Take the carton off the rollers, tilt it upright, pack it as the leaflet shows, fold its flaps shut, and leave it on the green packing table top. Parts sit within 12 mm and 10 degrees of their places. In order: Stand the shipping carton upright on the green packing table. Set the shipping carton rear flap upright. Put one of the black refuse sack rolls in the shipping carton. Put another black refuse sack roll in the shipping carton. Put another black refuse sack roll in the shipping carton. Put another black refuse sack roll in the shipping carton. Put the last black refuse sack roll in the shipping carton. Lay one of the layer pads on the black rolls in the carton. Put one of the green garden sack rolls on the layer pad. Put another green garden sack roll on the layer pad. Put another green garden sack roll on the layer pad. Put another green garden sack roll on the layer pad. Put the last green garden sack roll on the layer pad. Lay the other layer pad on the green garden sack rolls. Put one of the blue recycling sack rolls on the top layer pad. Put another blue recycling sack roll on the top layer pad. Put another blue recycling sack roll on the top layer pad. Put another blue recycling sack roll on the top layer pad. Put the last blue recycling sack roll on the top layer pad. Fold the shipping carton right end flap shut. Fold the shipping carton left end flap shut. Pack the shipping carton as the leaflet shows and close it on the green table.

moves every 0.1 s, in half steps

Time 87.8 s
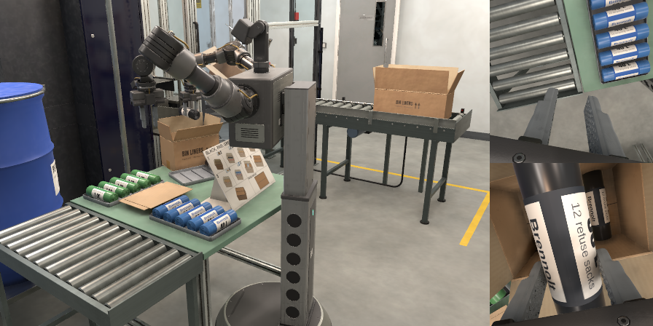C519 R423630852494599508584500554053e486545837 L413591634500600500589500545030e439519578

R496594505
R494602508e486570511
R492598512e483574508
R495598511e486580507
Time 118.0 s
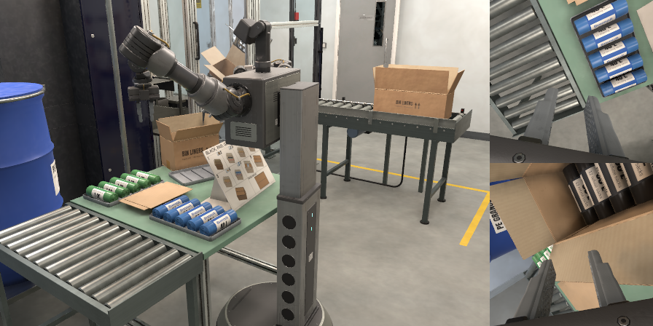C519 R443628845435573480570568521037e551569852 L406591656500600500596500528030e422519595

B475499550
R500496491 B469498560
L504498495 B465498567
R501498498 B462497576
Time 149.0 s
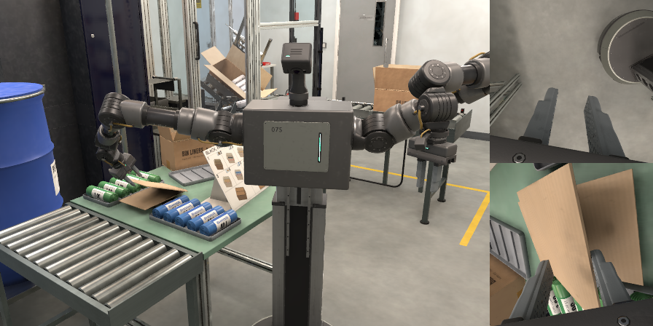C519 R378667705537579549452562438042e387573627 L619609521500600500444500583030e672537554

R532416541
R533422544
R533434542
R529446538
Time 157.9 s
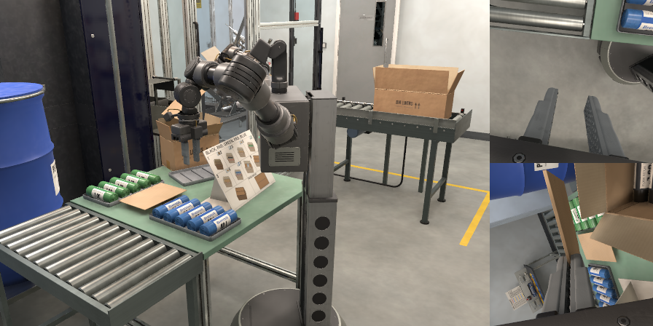C519 R439588862436557448545582536002e517554829 L450609588500600500571500570030e492537542

R503498499 B544497451
L508498497 B532498466
B518498480
R504494495
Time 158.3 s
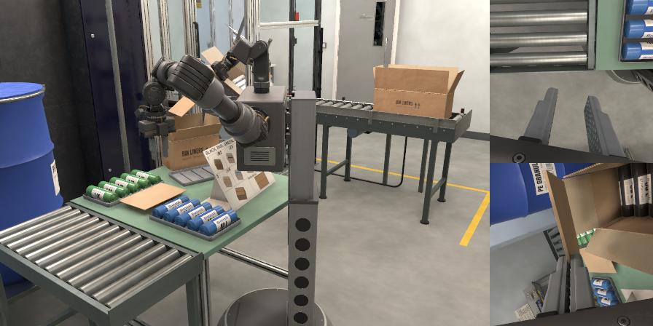C519 R445588874431557456548582531002e520554832 L426610600501600500579500562030e464537549

R505494494 L510498493
hold
L501500498
hold
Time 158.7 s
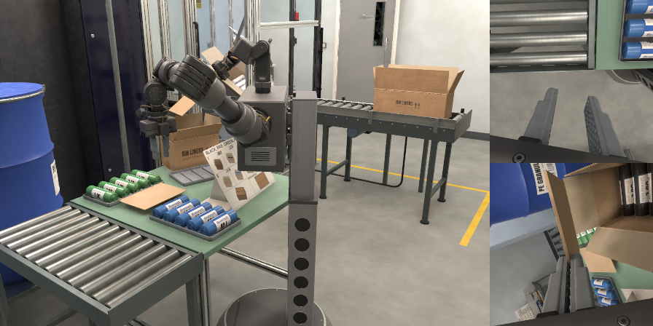C519 R446587873431557456548582531002e520554832 L428609598500600500579500562030e464537548

hold
hold
hold
hold
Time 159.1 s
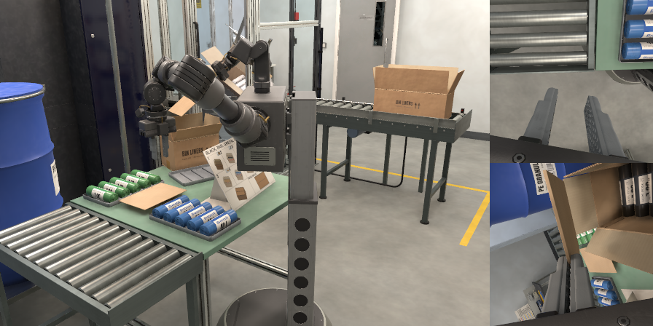C519 R446588873431557456548582531002e520554832 L428609599500600500579500562030e464537548

hold
R486528496503500495500 B500500500
R475556493507500490500
R464578488509500486500
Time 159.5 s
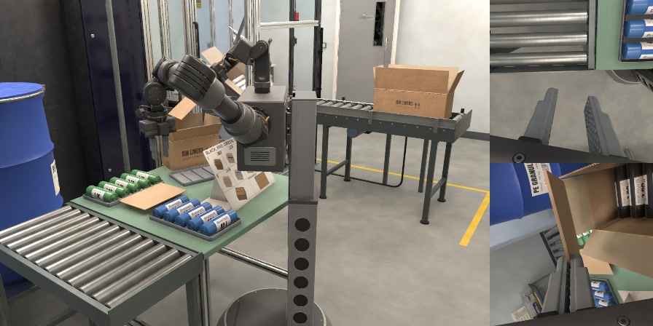C519 R443593872433560457551580533002e519555832 L428609599500600500578500562030e464537548

R458580485509500485500
R459574483509500485500
R459564483509500486500
R462560482508500488500
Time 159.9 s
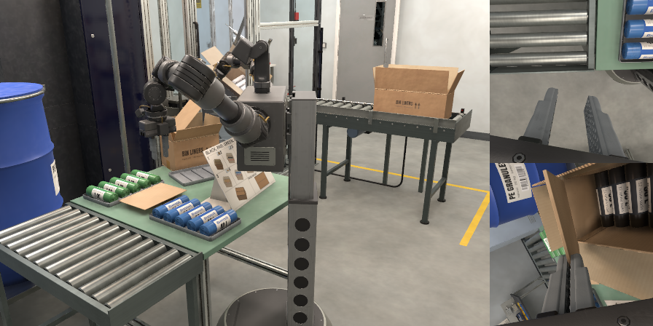C519 R435608869440570461559572538002e515557833 L428609599500600500579500562030e464537548

R464562483507500490500
R468566483506500492500
R471570482506500492500
R471572482506500492500
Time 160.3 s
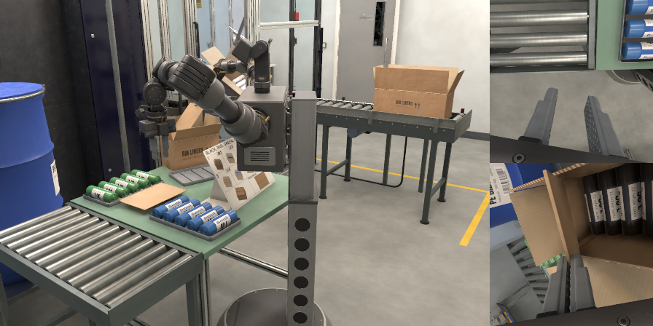C519 R428622866445575464563566541002e510560834 L428609599500600500579500562030e464537548

R474572481505500494500
R478562485504502495500
R485550489
R490536493
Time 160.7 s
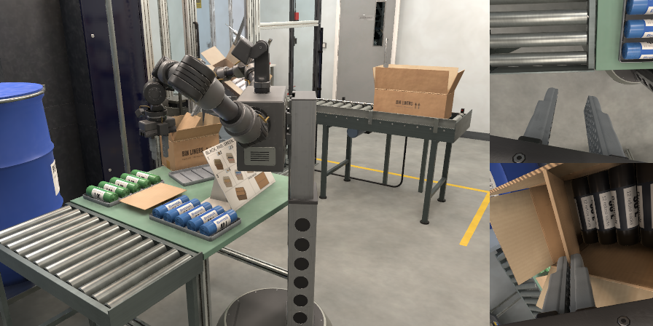C519 R423635862448579466566562542002e506564835 L428609599500600500579500562030e464537548

R495528496500500500518
R496514498
hold
hold
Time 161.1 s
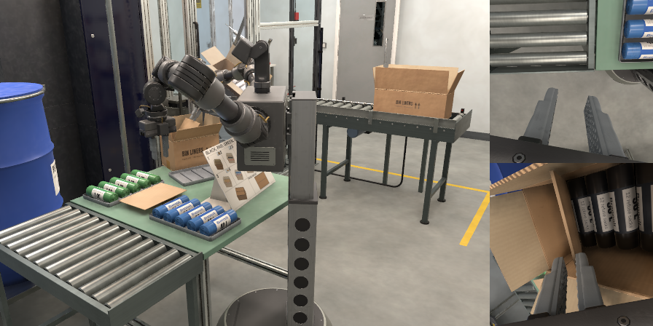C519 R422638862448579466566562542019e505566835 L428609599500600500579500562030e464537548

hold
hold
R500502500500500500540
R496504498500500500540
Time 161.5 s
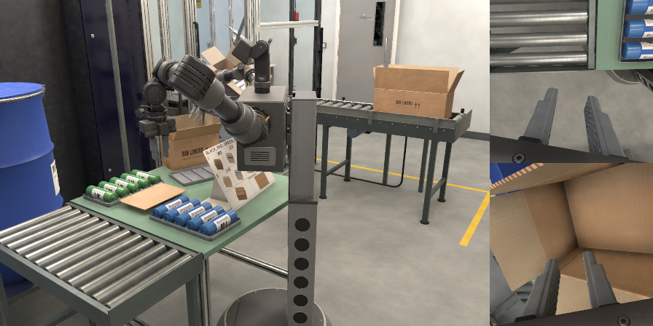C519 R423638862448579466566562542027e505566835 L428609599500600500578500562030e464537548

R495506497500500500540
R494506495500500500540
R494506495500500500535
R494508495
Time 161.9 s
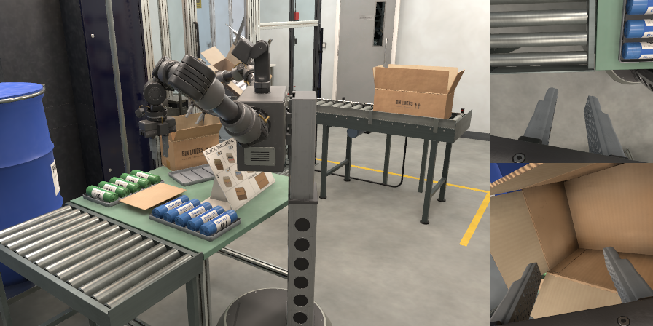C519 R421640861448579466566562542075e505567835 L428609599500600500578500562030e464537548

R495510497503500499500
R504520502507500490500
R514532509513500482500
R520542514516500475500
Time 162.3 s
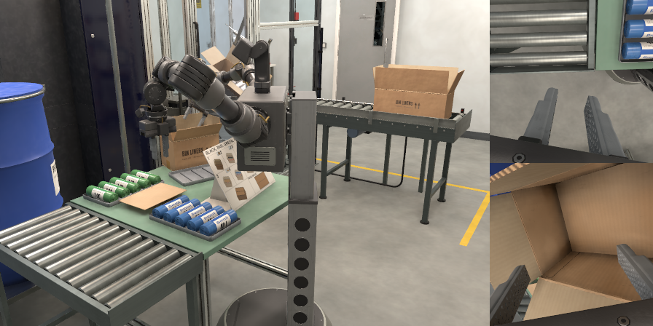C519 R422644862453583470570556545095e501566834 L428609599500600500578500562030e464537548

R524548515520500472500
R524552515521500468500
R526554514521500468500
R524554515521500468500
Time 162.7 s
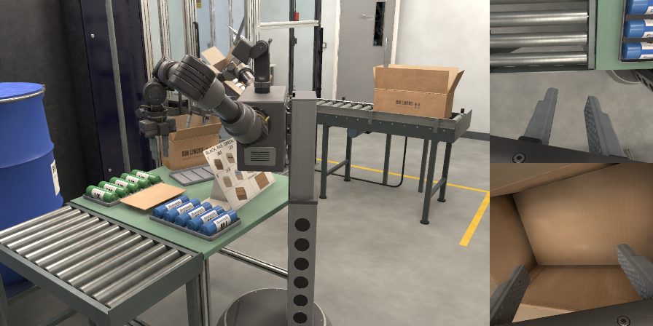C519 R427654865472594482579533551095e491563831 L428609599500600500578500562030e464537548

R522554515521500468500
R520554514520500467500
R519548511518500471500
R512520508513500482500
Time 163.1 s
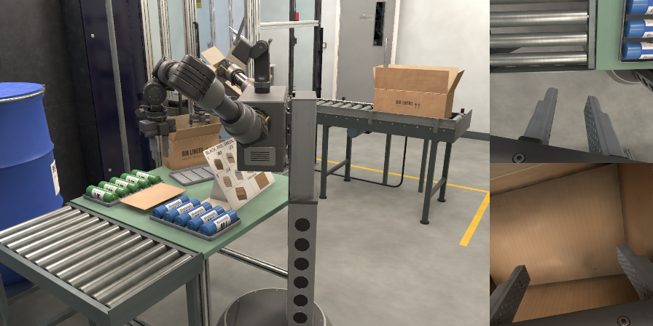C519 R431665867494600495584508554095e478566826 L428609599500600500579500562030e464537548

R504488502
R500468500
R501468498
R501480498
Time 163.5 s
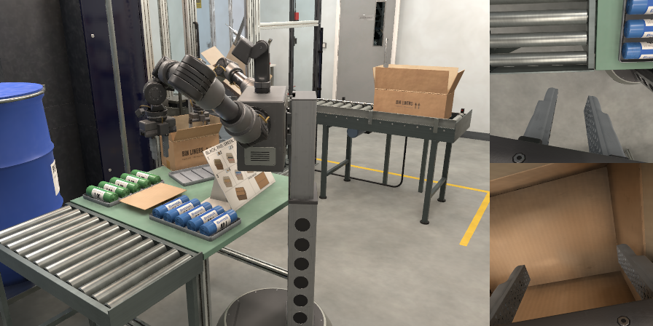C519 R431661868497600498584504554095e477563824 L428609599500600500579500562030e464537548

hold
hold
hold
hold
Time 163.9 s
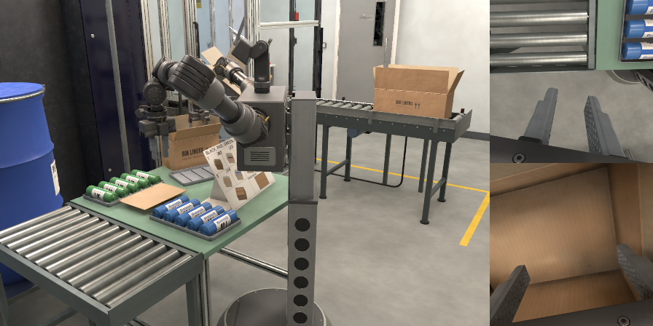C519 R431661868497600498584504554095e477562824 L428609599500600500579500562030e464537548

R490474493
R479446488501502498467
R485418495503510499500
R505408509504518500500
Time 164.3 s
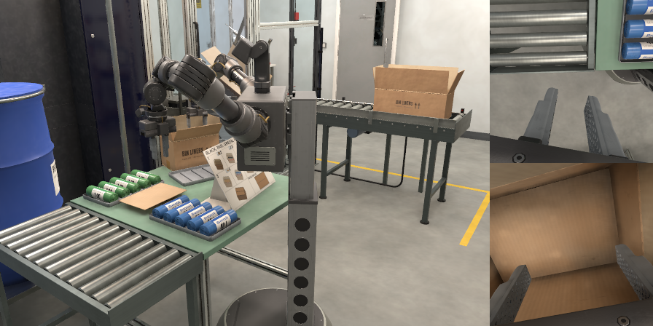C519 R429652867497600499585503552085e476557822 L428609599500600500578500562030e464537548

R528408526504526502500
R546422539504532500500
R555442548505536498500
R557460549507538499500
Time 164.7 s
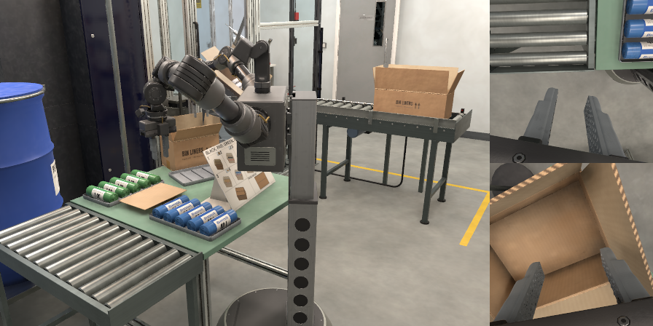C519 R435636872497600503593502536062e482549821 L428609599500600500579500562030e464537548

R558476547507536499500
R560486546507536499500
R558492545507534499500
R553496542507532499500
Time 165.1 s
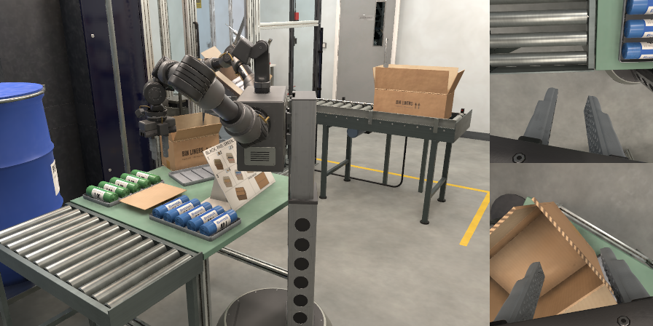C519 R448631883498600509600501508062e489548823 L428609599500600500578500562030e464537548

R532498526504520497500
R513500510
hold
hold
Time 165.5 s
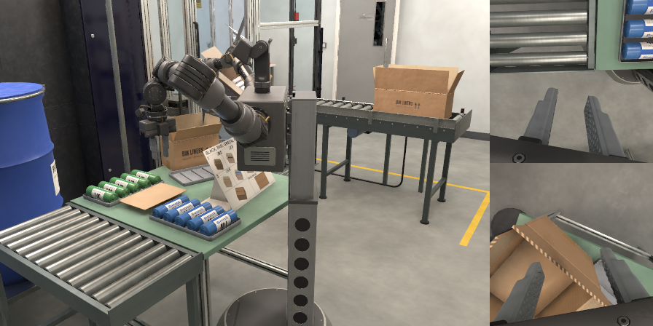C519 R453631886500599510600500499062e489549824 L428609599500600500578500562030e464537548

R499500497
B497500504
B490500515
B479499532
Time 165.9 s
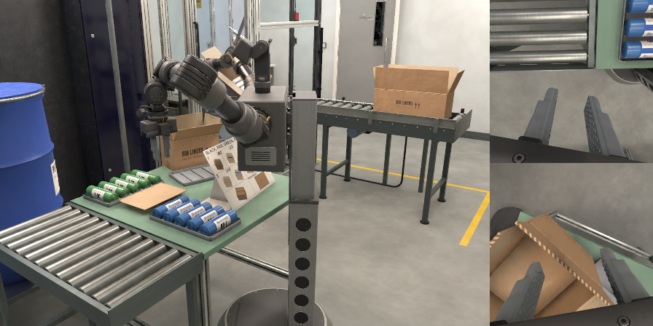C519 R450632885501599510600499501062e489549823 L430609597500600500578500563030e468537547

R502496496 B467499548
R503492493 L511498492 B458498560
B453497567
R501498498 B450497574
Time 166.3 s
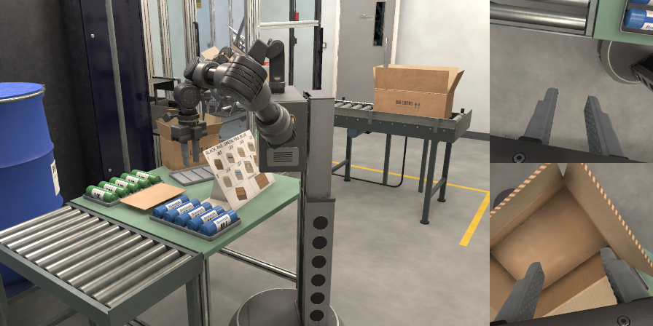C519 R433631868499599510598500517062e481549814 L461609581500600500566500575030e506537538

B452497570
B456497564
B461498557
R499500502 B471499541
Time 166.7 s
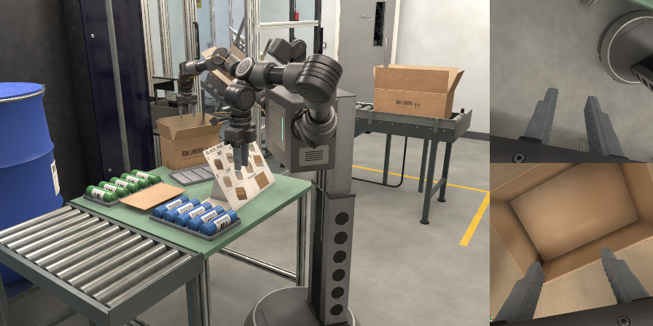C519 R418631846497599510593500536062e474549802 L499609569500600500551500586030e551538536

R501500503 L497500501 B483499524
R498504504 B495500512
R496508505500500500500 L488502503 B504500513
R493506501 L490502502 B511500526
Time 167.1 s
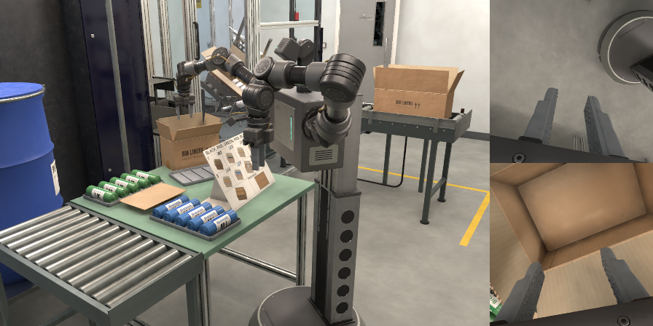C519 R414631840496599509592500540062e473549799 L509609568500600500547500588030e562537536

L497502496 B516500543
R497494492 B521501556
B525501567
R496498494 L500502496 B528502574
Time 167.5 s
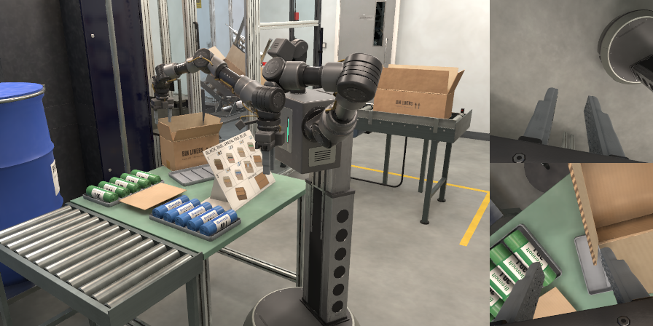C519 R385631813494599509585500553062e449549781 L518609557500600500533500594030e575537534

R497502496 B529502578
B530502580
L503500499 B529502575
B528502571
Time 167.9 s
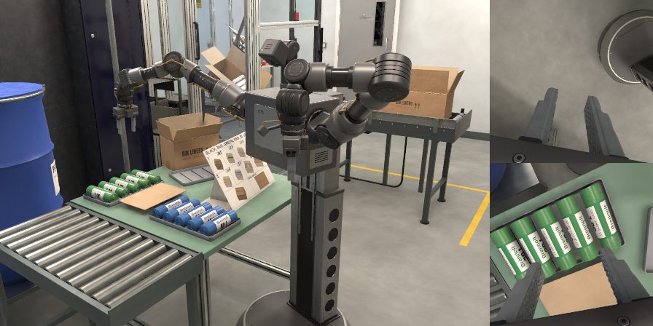C519 R353632772493599508573500568062e419549748 L532609546500600500515500599030e596538534

B523502562
B519501551
R502500505 B513501534
R502500510 L499496506 B508500518
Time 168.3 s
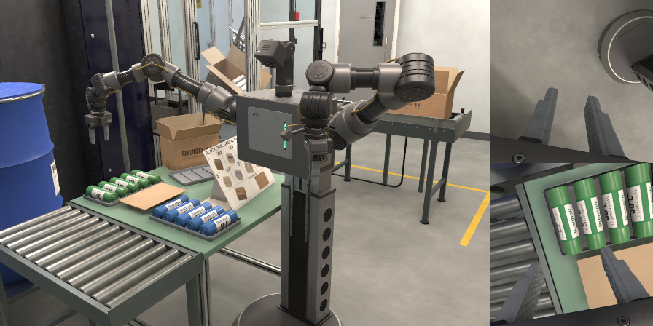C519 R332631729492599507560499580062e404549722 L548610538500600500497500600030e610538537

R502500510
R503500508 L498498504
R502500505
hold
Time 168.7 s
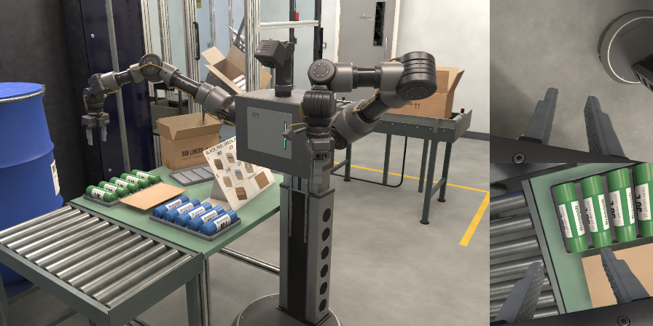C519 R331631728492599506559500580062e403549721 L548609538500600500496500600030e610537537

hold
hold
hold
hold
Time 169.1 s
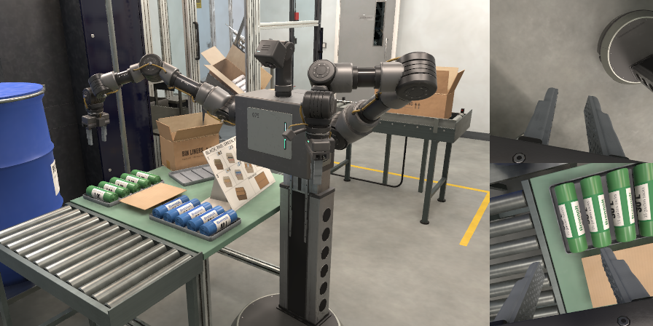C519 R331631727492599506559500580062e403549721 L548609538500600500496500600030e610537537

hold
R500510500e500510500 L500510500e500510500
R500526500e500526500 L500526500e500526500
R500544500e499542502 L500544500e501542498
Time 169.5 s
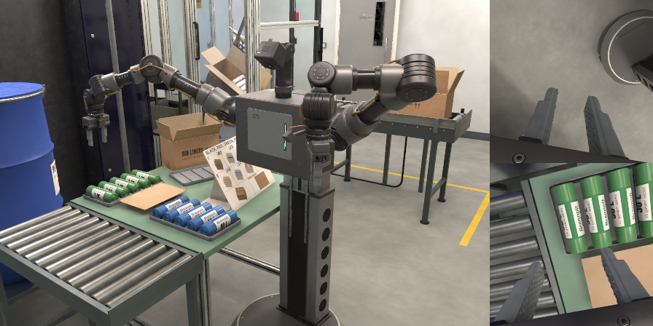C519 R331634728492599506559500580062e403551721 L548612538500600500496500600030e610540537

R500554500e499548502 L500554500e500550496
R500552500e499548502 L500554500e500550496
R502548501e499546502 L500548500e501546498
R501540498e500542500 L500540500e499542502
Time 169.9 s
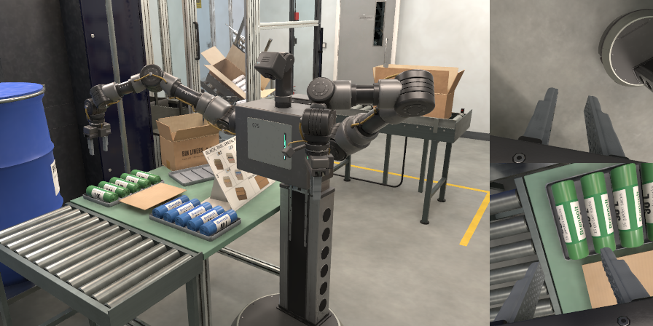C519 R331644728492599506559500580062e402561722 L548622538500600500496500600030e610549537

R501534498e501540498 L500532500e500538504
R500520500e502528496 L500520500e502526505
hold
hold
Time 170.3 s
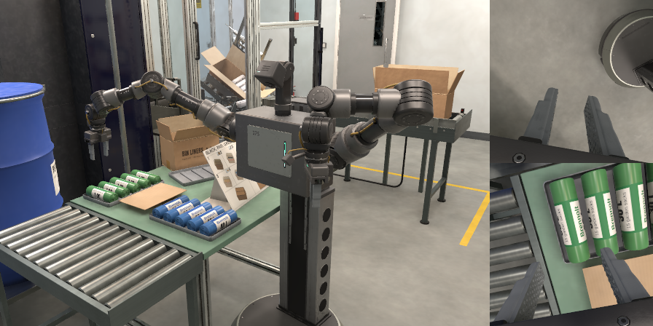C519 R331649728492599506559500580062e403566721 L548627538500600500496500600030e610555538

hold
hold
hold
R500526500
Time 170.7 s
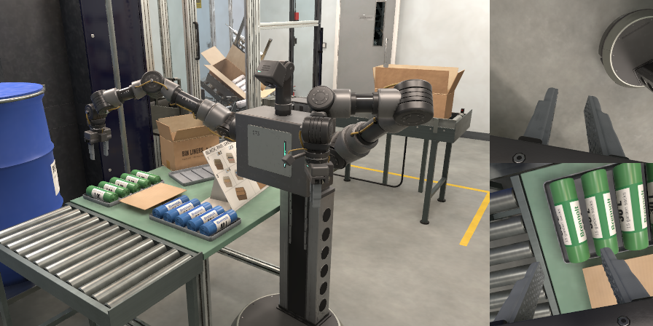C519 R331649728492599506559500580062e403566721 L548627538500600500496500600030e610555537

R501552498
R501576498
R501586498
R501592498 L500500500
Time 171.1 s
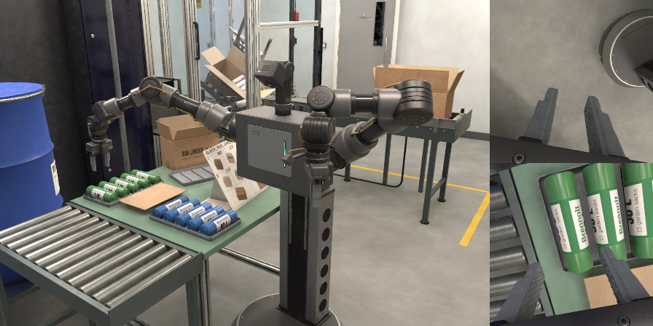C519 R331665727492599507560500580062e400573723 L548627538500600500496500600030e610555537

R501590498
R501578498
R501564498
R501538498
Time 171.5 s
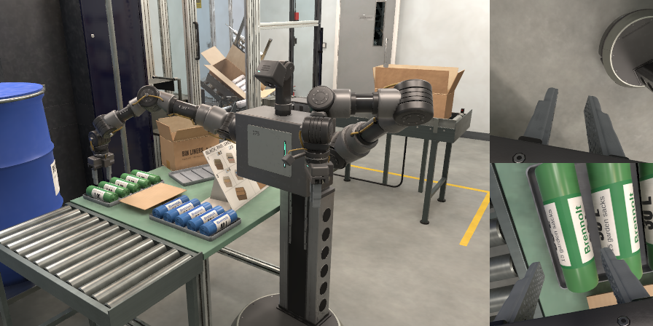C519 R331678727492599507559500580062e397582724 L548627538500600500496500600030e610555537

R500514500
R499498497499498502500
hold
hold
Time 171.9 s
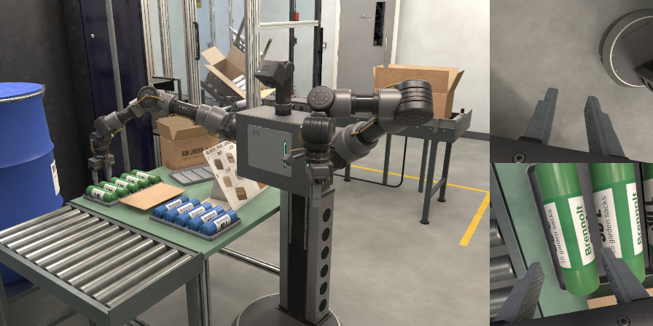C519 R331680727491599506559500581062e397583724 L548627538500600500496500600030e610555537

R500530500
R500562500
R502578501
R500570500
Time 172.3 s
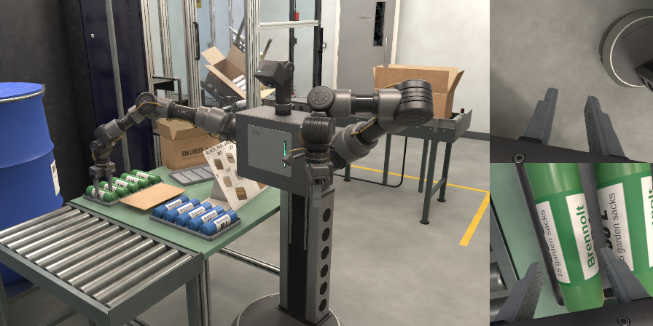C519 R331692726492599506559500581062e395589723 L548627538500600500496500600030e610555537

R501550498
R501530498
R500512500
R500504500
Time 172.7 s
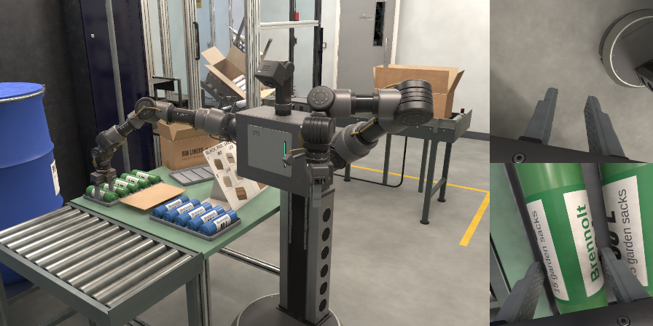C519 R331698727491599506559500581062e394594723 L548627538500600500496500600030e610555537

hold
R500500500500498500460
R500500500500498500460
R500500500500500500460
R500500500500500500460
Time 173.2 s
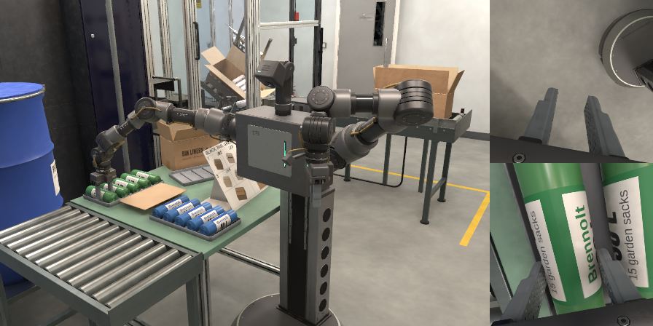C519 R331698726491599506558500581054e394594723 L548627538500600500496500600030e610555537

R500500500500500500490
R500500500500500500490
R500500500500500500490
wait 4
R500474500
R502444501
R506414507500502500500
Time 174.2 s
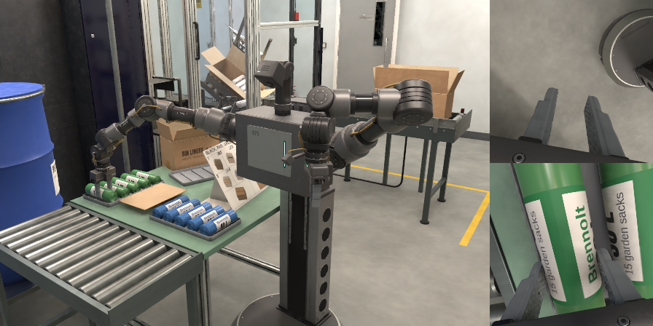C519 R331693727491599506558500581053e395591723 L548627538500600500496500600030e610555537

R515400520
R531406543500504500500
R544422567500506500500
R554438583501508498500
